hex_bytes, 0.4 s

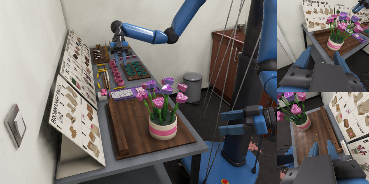R -119 396 1046, 6 74 -67, -100 0 -9, 30. L 267 455 577, -86 36 37, 39 0 92, 73. Base. Camera 660, -3 48 88, 100 6 0

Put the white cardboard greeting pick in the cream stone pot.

675AD56CC8DF7EA71FAF080080080080080080039F800800800
